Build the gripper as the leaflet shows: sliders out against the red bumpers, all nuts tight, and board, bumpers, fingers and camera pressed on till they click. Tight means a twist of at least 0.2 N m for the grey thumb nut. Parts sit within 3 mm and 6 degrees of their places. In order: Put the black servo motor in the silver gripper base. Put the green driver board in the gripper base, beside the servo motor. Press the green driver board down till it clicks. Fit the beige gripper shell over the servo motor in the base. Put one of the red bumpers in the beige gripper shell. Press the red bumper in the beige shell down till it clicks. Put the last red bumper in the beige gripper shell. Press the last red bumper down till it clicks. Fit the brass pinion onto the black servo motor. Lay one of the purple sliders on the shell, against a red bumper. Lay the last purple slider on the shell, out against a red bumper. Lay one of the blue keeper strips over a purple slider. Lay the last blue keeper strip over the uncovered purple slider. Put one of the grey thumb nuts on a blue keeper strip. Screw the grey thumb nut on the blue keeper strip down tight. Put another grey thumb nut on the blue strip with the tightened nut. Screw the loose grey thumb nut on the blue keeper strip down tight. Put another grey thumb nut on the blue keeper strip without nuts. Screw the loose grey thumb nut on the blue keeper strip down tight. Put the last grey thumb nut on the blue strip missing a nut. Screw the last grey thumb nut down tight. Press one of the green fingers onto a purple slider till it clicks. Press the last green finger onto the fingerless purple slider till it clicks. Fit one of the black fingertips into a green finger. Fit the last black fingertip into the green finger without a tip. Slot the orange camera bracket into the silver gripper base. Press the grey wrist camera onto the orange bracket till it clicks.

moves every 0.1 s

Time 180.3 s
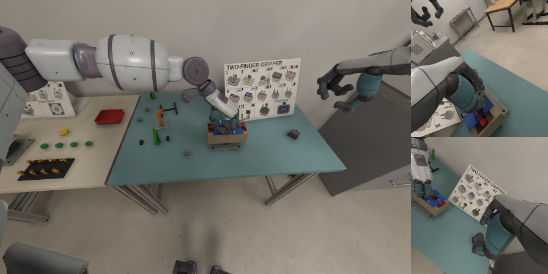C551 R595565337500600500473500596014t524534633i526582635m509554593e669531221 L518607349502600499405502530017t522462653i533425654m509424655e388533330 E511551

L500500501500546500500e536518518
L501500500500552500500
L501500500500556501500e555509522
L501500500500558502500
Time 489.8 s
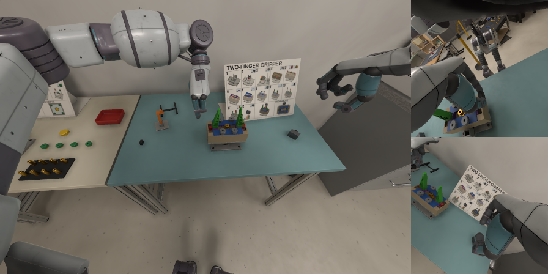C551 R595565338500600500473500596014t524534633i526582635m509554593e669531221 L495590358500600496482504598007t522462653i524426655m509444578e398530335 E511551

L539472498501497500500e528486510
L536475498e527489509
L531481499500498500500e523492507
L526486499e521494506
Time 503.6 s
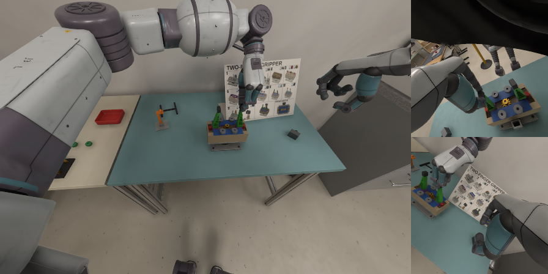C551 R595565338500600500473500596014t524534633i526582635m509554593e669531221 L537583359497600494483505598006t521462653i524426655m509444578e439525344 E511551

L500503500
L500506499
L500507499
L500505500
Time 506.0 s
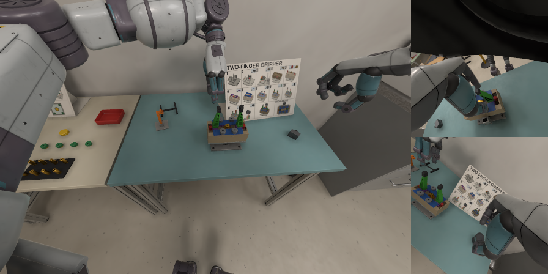C551 R595565337500600501473500596014t524534633i526582635m509554593e669531221 L504577368500600494476505597026t521474653i522411655m509445590e410522339 E511551

L448506514500497500500e465506489
L449508515500497500500e465507487
L449509515500497500500e468505487
L449511515500497500500t500499500e469505486
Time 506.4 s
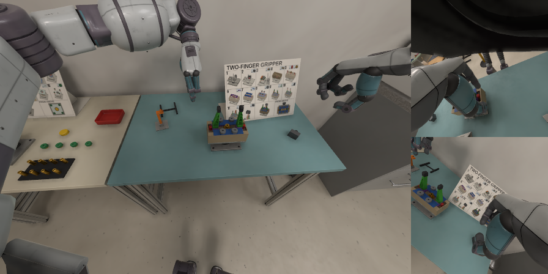C551 R595565337500600500473500596014t524534633i526582635m509554593e670531221 L483580374501600495472505596026t521474653i522411655m509445593e396525333 E511551

L449512514500497500500e471505486
L449515513500497500500e472509486
L450516514500497500500e475509487
L451518514500497500500e478509488
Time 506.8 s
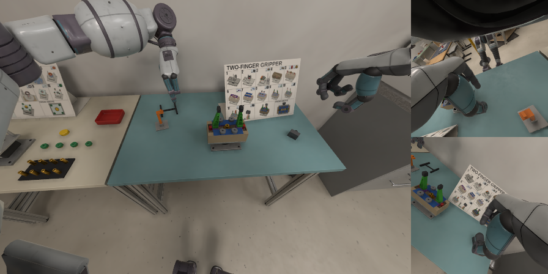C551 R595565337500600500473500596014t524534633i526582635m509554593e670531221 L462586379502600495467506594025t521473653i522411655m509445593e384528328 E511551

L453520514500497500500e480509488
L456523512500497500500e482509488
L460527511500497500500e486510491
L471528508
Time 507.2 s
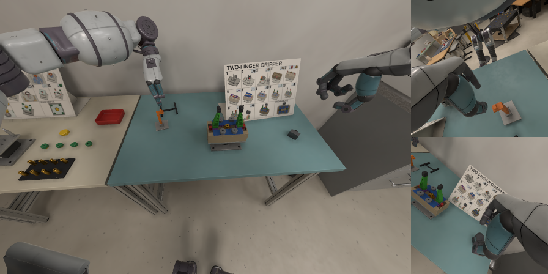C551 R595565338500600501473500596014t524534633i526582635m509554593e670531221 L444595384503600495463506593025t521473653i522411655m509445593e377532323 E511551

L482528505501498501500
L492517503
hold
hold
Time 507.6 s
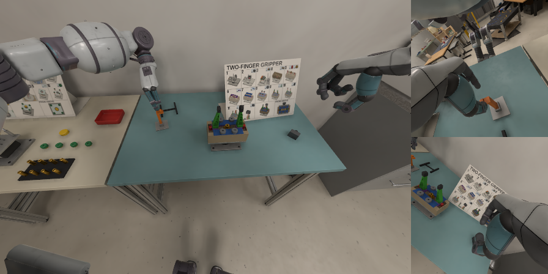C551 R595565337500600500473500596014t524534633i526582635m509554593e670531221 L439602385503600495462506592025t521473653i522411655m509445593e376535322 E511551

L501500499
hold
hold
L500511500
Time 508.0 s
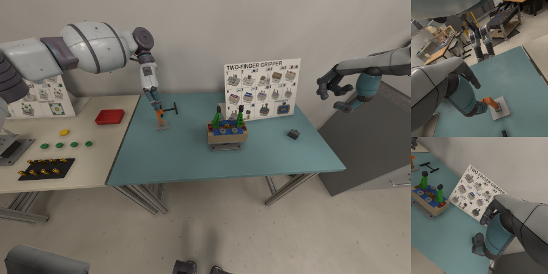C551 R595565337500600500473500596014t524534633i526582635m509554593e669531221 L439602385503600495462505592025t521473653i522411655m509445593e376535322 E511551

L501521500
L501527500e502509501
L501523500500499499500e502507502
L500518500e501506501
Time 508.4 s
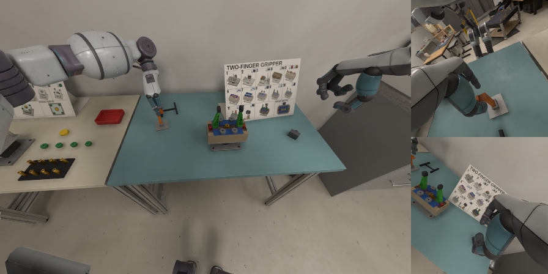C551 R595565337500600500473500596014t524534633i526582635m509554593e669531221 L439611385503600495461505592025t521473653i522411655m509445593e376539322 E511551

L500513499500500500500
L500506500
hold
hold
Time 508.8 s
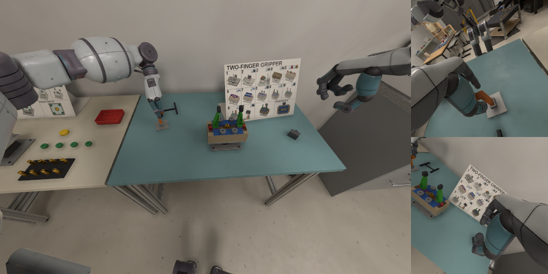C551 R595565337500600500473500596014t524534633i526582635m509554593e669531221 L439615385503600495461505592025t521473653i522411655m509445593e377540323 E511551

hold
Lt500497500i500505500
Lt500495500i501506500
Li501506500
Lt500496500i501506500
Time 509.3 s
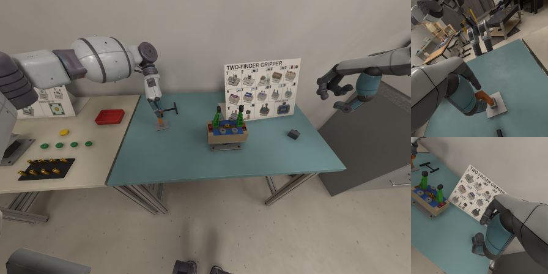C551 R595565337500600500473500596014t524534633i526582635m509554593e670531221 L439615385503600495461505592018t521469653i523416655m509445593e377540323 E511551

Lt500496500i500506500
Lt500496500i500506500
Lt500496500i501506500
Lt500496500i501506500
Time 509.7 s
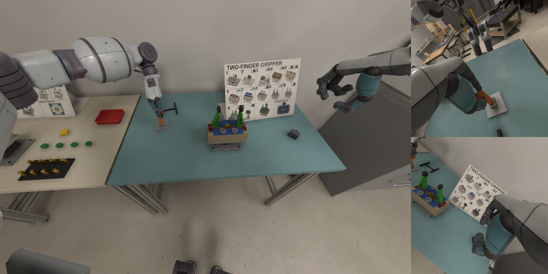C551 R595565337500600500473500596014t524534633i526582635m509554593e669531221 L439615385503600495461505592010t521465653i523423655m509445593e377540323 E511551

Lt500496500i501506500
Lt500495500
L500499500t500495499i500505498
L500498500t501490497i502510496m500500496
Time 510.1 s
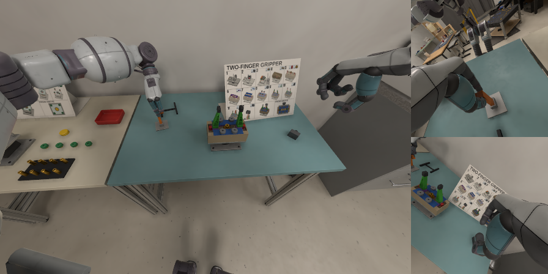C551 R595565337500600500473500596014t524534633i526582635m509554593e669531221 L439615385503600495461505592007t521463654i524426656m509445593e377540323 E511551

L500494500t501486496i502515495
L500489500
L500482500t501486496m500500496
L500476500t502486496m500500496
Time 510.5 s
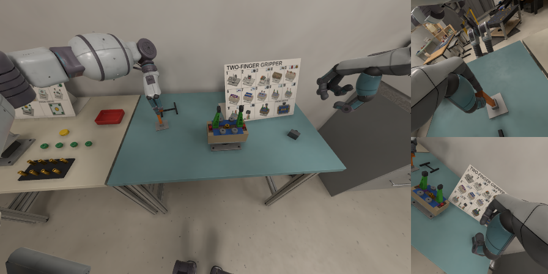C551 R595565337500600500473500596014t524534633i526582635m509554593e670531221 L439610385503600495461505592005t521462653i524427655m509445588e376539322 E511551

L500478500m500500496e499489499
L500489499m500500496
hold
Lm500500496
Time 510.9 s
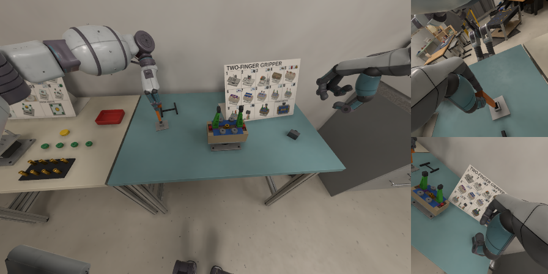C551 R595565338500600500473500596014t524534633i526582635m509554593e669531221 L439605385503600495461505592005t521462653i524427655m509445583e376536322 E511551

L500500501
Lm500499497
hold
L508498503500496500500
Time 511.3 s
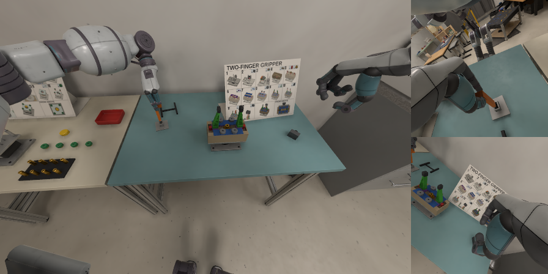C551 R595565338500600500473500596014t524534633i526582635m509554593e670531221 L439605385503600495461505592006t521462653i524427655m509444580e376536322 E511551

L521495508500490500500
L534493512500485500500
L541491513500482500500e515497511
L544491512500481499500e514496510
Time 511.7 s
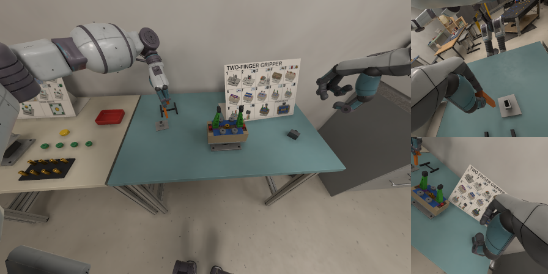C551 R595565337500600500473500596014t524534633i526582635m509554593e670531221 L451603389503600495445506584006t521462653i524427655m509444579e381536325 E511551

L545490510500480499500e512496508
L545490506500480499500e508496504
L545490504500480499500e506497503
L545491501501480499500e504498503
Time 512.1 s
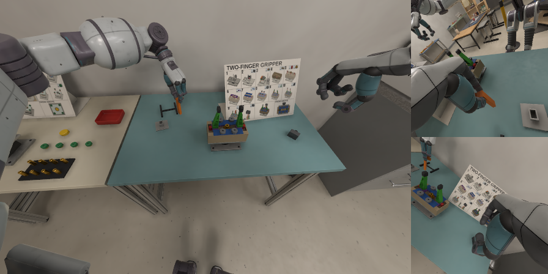C551 R595565338500600500473500596014t524534633i526582635m509554593e670531221 L469599393504600495425506566006t521462653i524427655m509444579e385534328 E511551

L546492499501480499500e502497501
L546491496501480498500e500495500
L546490493501480498500e501491500
L545493489500480498500e499492499
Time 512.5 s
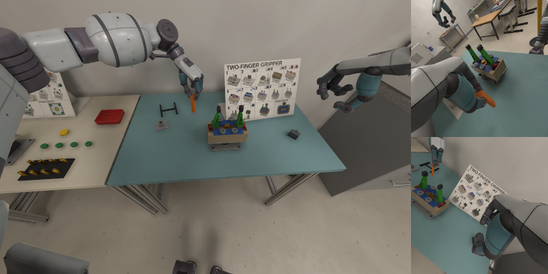C551 R595565337500600500473500596014t524534633i526582635m509554593e669531221 L487595392505600497410506543006t521462653i524427655m509444579e387532329 E511551

L544492487501480498500e499490499
L543495484500480499500e498490498
L543493482501480499500e501484499
L542495479501480498500e503483500
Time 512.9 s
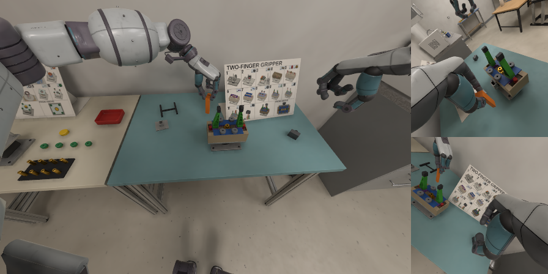C551 R595565337500600500473500596014t524534633i526582635m509554593e670531221 L505592386506600498402506516006t521462653i524427655m509444579e388527329 E511551

L540498476501481498500e503479499
L535500477501482498500
L529502479501485499500
L521507484500488499500
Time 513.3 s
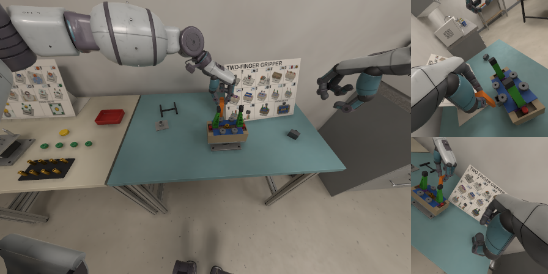C551 R595565337500600500473500596014t524534633i526582635m509554593e669531221 L520592378507600500401507492006t521462653i524427655m509444579e391518330 E511551

L513511490500492499500
L506511496500495499500
hold
hold
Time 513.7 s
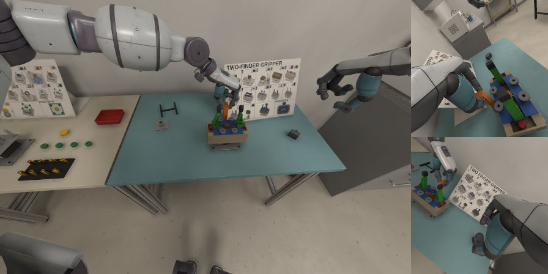C551 R595565337500600500473500596014t524534633i526582635m509554593e669531221 L524596375508600500402508484006t521462653i524427655m509444579e393516330 E511551

L499500500
hold
hold
hold
L500502501
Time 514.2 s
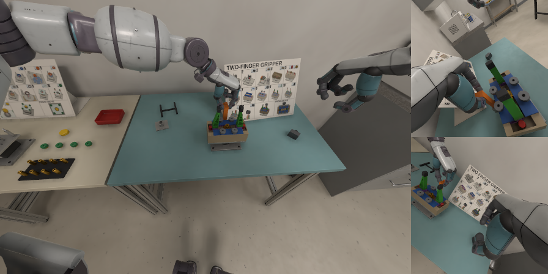C551 R595565337500600500473500596014t524534633i526582635m509554593e669531221 L523596375508600501402508484006t521462653i524427655m509444579e392516330 E511551

L500503501500499500500e504496501
L501504501
L501504500t503486496m500500499
L500506500
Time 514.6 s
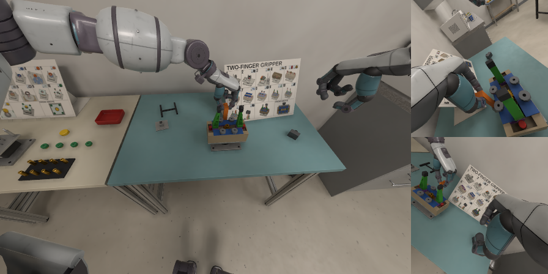C551 R595565338500600500473500596014t524534633i526582635m509554593e669531221 L524598376508600501402508483006t521462653i524427655m509444579e393516331 E511551

L500505500
hold
hold
hold
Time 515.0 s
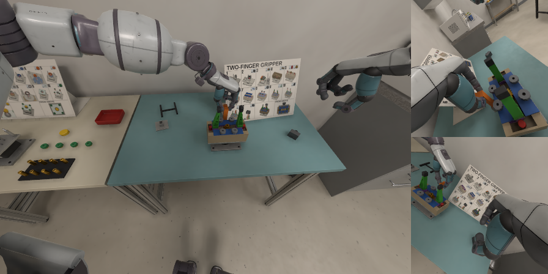C551 R595565338500600500473500596014t524534633i526582635m509554593e670531221 L524599375508600501402508483006t522462653i524427655m509444578e393516331 E511551

L500506500
L500512500
L500513500
L500509500
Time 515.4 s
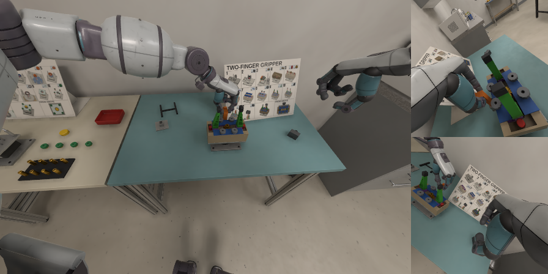C551 R595565337500600500473500596014t524534633i526582635m509554593e670531221 L524603375508600500402508483006t522462653i524427655m509444578e394518331 E511551

L500506500
L500504500
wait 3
L500501500
hold
Rt500497505i499505507
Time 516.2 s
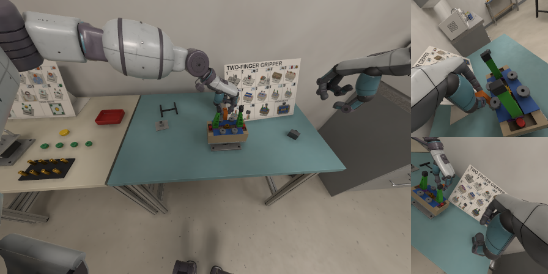C551 R595565338500600500473500596014t524534633i526582635m509554593e670531221 L524604376508600501402508483006t522462653i524427655m509444578e394519332 E511551

Rt500485516i496520517
Rt502466520i496537518
Rt499463514i497536510
Rt499472505i500527501
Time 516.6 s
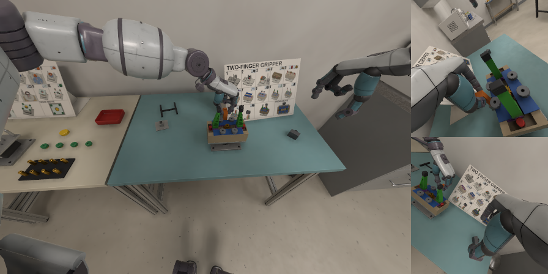C551 R595565338500600500473500596062t525504653i521617655m509554593e670531221 L524604376508600501402508483006t522462653i524427655m509444578e394519332 E511551

Rt497484499
hold
Rt498494499
hold
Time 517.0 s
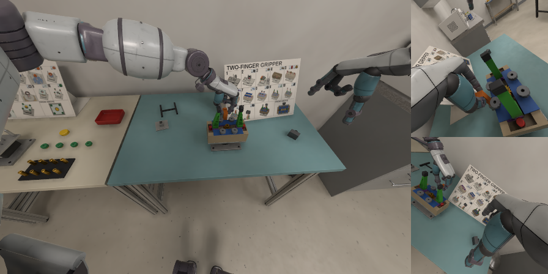C551 R595565338500600500473500596085t521486652i522629653m509554593e670531221 L524604376508600501402508483006t522462653i524427655m509444578e394519332 E511551

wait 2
R505511507500497500500t500508502i500491502 Lt501492498i501509497
R510523515501493500500t500512502i500487502 Lt500499500i500502500
R515535522501490501500t500514501i500485501 Lt500501500i500499500
R517539524501489501500t500512500i500488500
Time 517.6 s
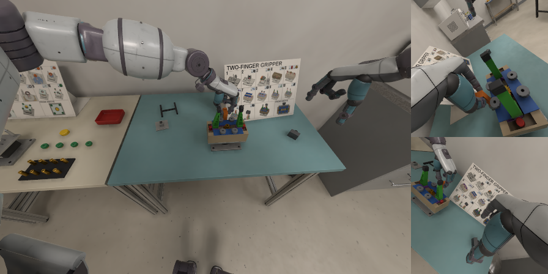C551 R598572343500600501465499594068t522497654i522616655m509554593e670533223 L524604376508600501402508483008t521463653i524426656m509444578e394519332 E511551

R518542525501489501500t500510500i500490500 Lt500501500i500499500
R517542525501488501500t500510500i500490500 L499498500i500499500
R517542525501488501500t500510500i500494500 L495486500500496501500t500504500i499496500e496483495
R517543525502488500500t500504500i500495500 L488472501500492501500t501508500i499489499m500500502e491473490
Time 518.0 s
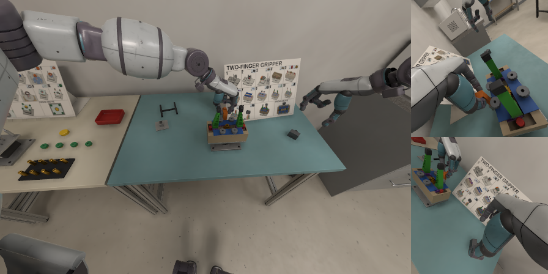C551 R605589353498600501450498586049t522510653i522604655m509554593e669538228 L523603375507600501402507481010t521464653i524424656m509444578e393517331 E511551

R517543524502489500500t500503500 L478461502500488501500t500508500m500502509e480467482
R516544522501489501500t500503500e495512521 L467461501500486501500t500504500i499493500m500501506e473470476
R514541521501489501500t500504500i500496500m500500499e495512521 L460462502500485501500t499500500m499500507e469471473
R512540519501489500500t499500500i500499500m499500500e494514520 L456465503499485502500t500498500m499500507e467475470
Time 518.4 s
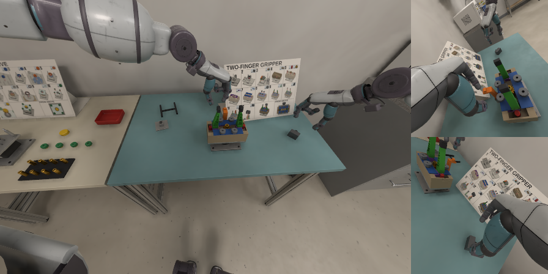C551 R611607363497600503437496577044t522514653i522601655m509554593e667543236 L511587376506600502407506464021t521471653i522414655m509445586e383505322 E511551

R509537514501490500500t499500500i500499500e495515517 L454469503499486502500i500501500e466482470
R507531510501493500500t500501500i500501500m500500501e496512513 L453471504499486502500m500501504e464495471
R504517505501496500500t500501500i499501500 L452473503499486501500m500500502e464504471
R501506501 L450475503499485501500e464507470
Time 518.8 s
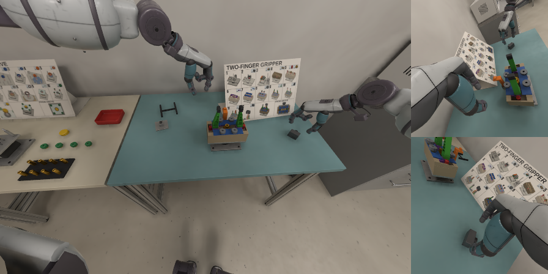C551 R614619367496600503429495570043t521515653i522601655m509554593e665548242 L492575377504600501416504446019t521469653i522414655m508446592e369502309 E511551

L449476503499485502500e466511471
L449478503499485502500e468515472
L448481504499486502500e470514471
L449485505499486502500e474511472
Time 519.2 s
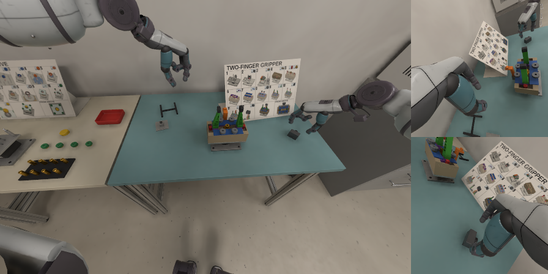C551 R614619367496600504429495570043t521515653i521601655m509554593e665548242 L471566378503600501429503430019t521469653i522414655m508446592e355507297 E511551

L453494504499487502500e477517476
L460501503499488502500e481519481
L475505502499493501500e489513489
hold
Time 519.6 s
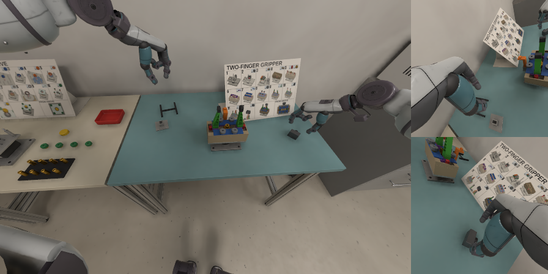C551 R614619367496600504429495570043t521515653i521601655m509554593e665548242 L455565379502600500441501419019t521469653i522414655m508446592e348513289 E511551

L500501501500500501500
hold
hold
R500511500
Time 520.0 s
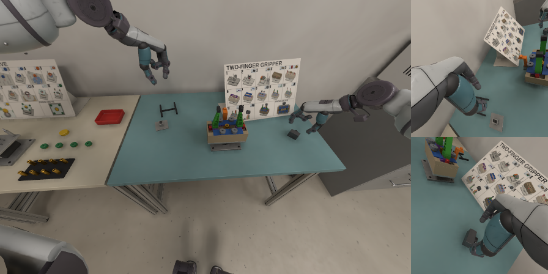C551 R614619367496600503429495570043t521515653i521601655m509554593e665548242 L455566379501600500441500419019t521469653i522414655m508446592e347513289 E511551

R499521500
R500527499
R501524500
R501519500
